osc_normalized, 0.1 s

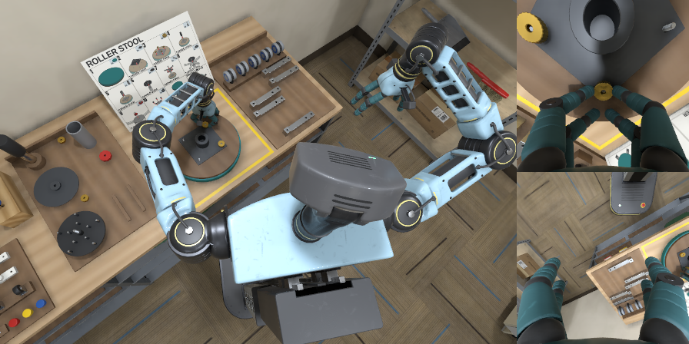R 377 -304 1192, 0 0 -100, 0 100 0, 112, tips 19 -66 131, 19 66 131, -19 66 131, -19 -66 131. L 582 187 847, 0 0 -100, 28 96 0, 21, tips 18 19 131, 19 -18 131, -19 -12 129, -19 11 129. Base. Camera -24 165 1861, 33 -14 -93, -16 -98 9

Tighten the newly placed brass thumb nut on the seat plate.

[0.000, 0.000, 0.000, 0.000, 0.000, 0.000, -1.00, 0.000, 0.000, 0.000, 0.000, 0.000, 0.000, 0.000, 0.000, 0.000, 0.000, 0.000, 0.000, -0.019, -0.016, 0.000, -0.001, 0.000, -0.353, 0.90, -0.001, -0.007, -0.002, 0.000, 0.010, -0.004, 0.000, 0.008, -0.005, 0.000, -0.007, -0.005, 0.000, 0.000, 0.000]
